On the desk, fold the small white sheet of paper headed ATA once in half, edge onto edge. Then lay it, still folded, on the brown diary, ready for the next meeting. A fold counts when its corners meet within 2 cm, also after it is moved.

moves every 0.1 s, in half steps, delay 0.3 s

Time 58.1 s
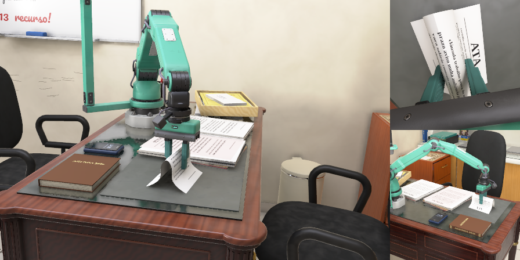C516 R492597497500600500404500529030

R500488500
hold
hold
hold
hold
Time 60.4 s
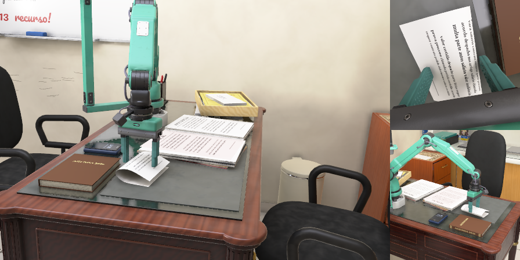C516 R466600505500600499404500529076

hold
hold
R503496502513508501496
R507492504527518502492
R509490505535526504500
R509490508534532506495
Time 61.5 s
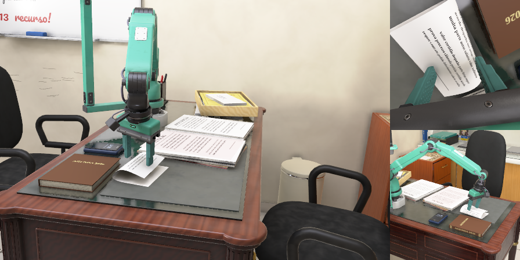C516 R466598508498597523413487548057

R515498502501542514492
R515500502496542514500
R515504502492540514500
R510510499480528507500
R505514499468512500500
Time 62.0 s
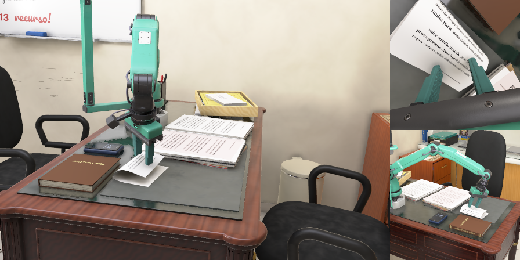C516 R469597508497595530435475571043

R500518500458502496500
R500518500455498494500
R500516500454500496500
R500514500454500496500
R500512500454502496500
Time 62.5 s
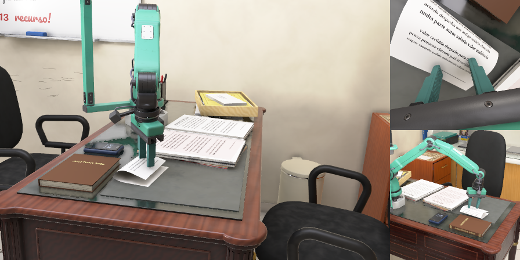C516 R471600508499599511447490584043

R498510499456504495505
R498506496467518493500
R495502493482532492512
R493500489493542489500
R491500488498544487505
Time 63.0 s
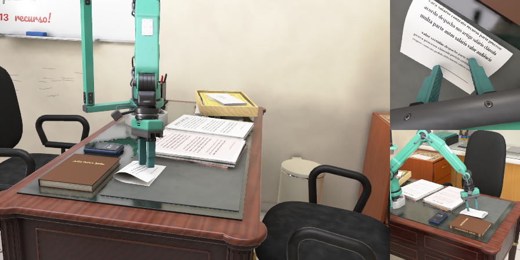C516 R471603508503597477448521583043

R490498489498546487500
R489498491498546487506
R487496490498546487500
R484496491498546487505
R483496493498546487500
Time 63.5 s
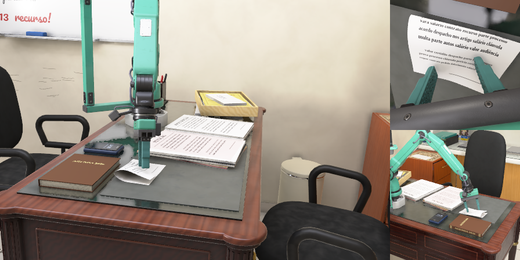C516 R469602506503596471479529593066

R482498494501544487506
R482498494503544488500
R482500494504542489500
R488504497514532492500
R494510499523518497497
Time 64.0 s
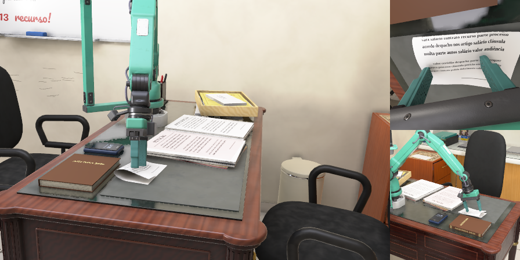C516 R466602504502595470515530594077

R498512499530506501500
R500514500531502502500
R500516500532502500500
R500516500531500502500
R500512500522500501500
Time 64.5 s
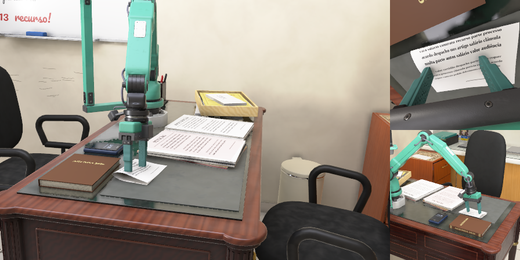C516 R464603504501599483532516593074

hold
hold
hold
hold
R500496500489500498500
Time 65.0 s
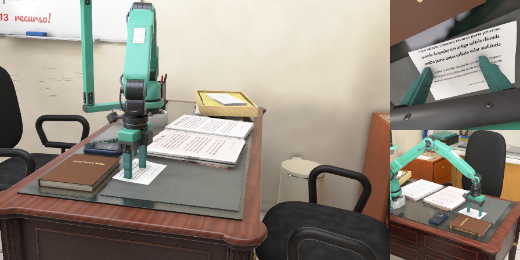C516 R464606504500600500533500594074

R500490500479498500497
R502486501473496498500
R503488502475492499493
R505496503491490499500
R505504503509490501500
R503510502522494501500
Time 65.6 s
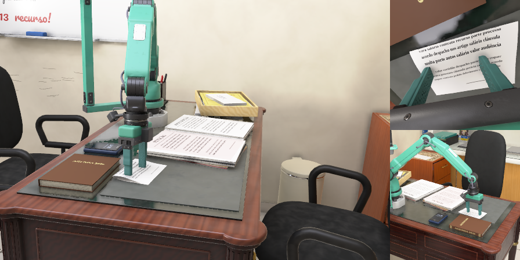C516 R464604504501599489532510594074

R501512503527498502500
R502508501520500502500
hold
R500502500
hold
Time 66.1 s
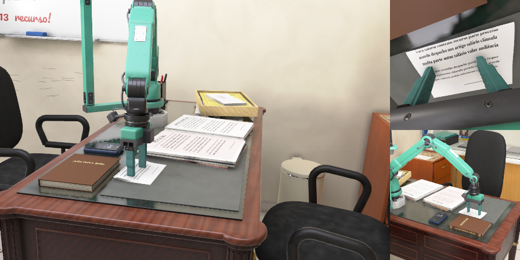C516 R465605505500600497527502596067

R500500500500500500500
R500500500
R500504500
R500508500500500500492
hold
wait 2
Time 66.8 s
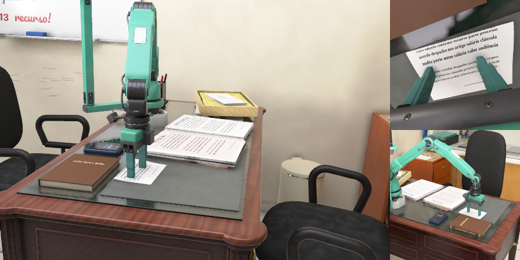C516 R465606505500600500527500596067

R500506500500500500492
hold
R500504500500500500492
hold
R499506502500500500493
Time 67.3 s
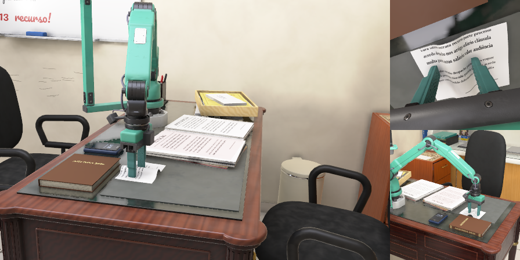C516 R465606504500600500527500596051

hold
R499504502500500500497
hold
R500504500500500500494
hold
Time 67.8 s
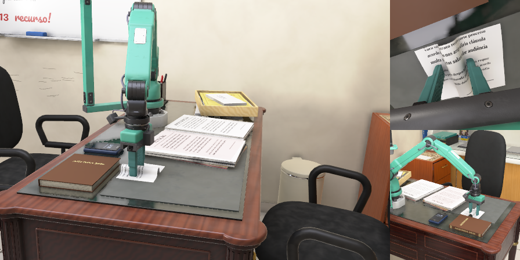C516 R465606504500600500527500596034

R500506500500500500492
hold
R501504503
R501500503
R499492502500500500497
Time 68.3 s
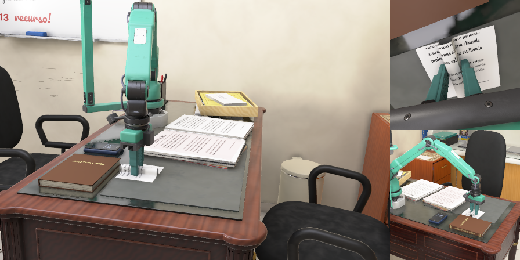C516 R465606504500600500527500596021

R500480500
R500462500
R500438500
R500424500
R500438500
hold
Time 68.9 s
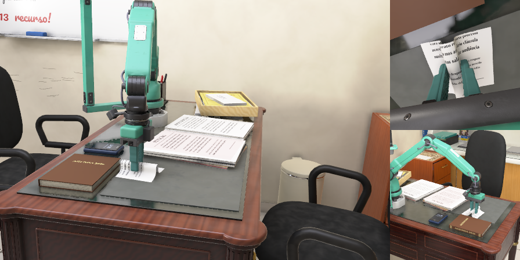C516 R465602505500600500527500596020

hold
hold
hold
hold
R482472499
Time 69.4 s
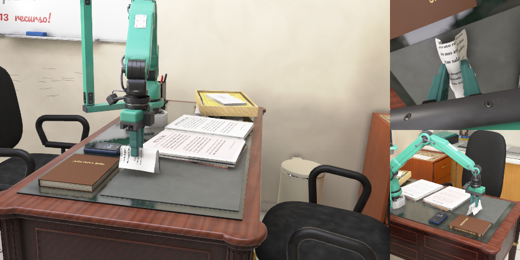C516 R465593505500600500527500596020

R462444498
R437436498500498500500
R420450498
R407472497500496500500
R403484496500496500500
R400498497500494500500
R400508497500494500500
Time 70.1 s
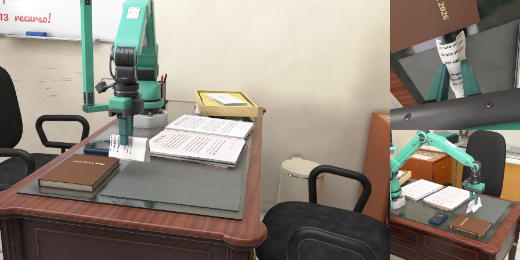C516 R456584504500600500526500597020

R403522496
R412534495
R439540490
R468540484500500500505
R487536479
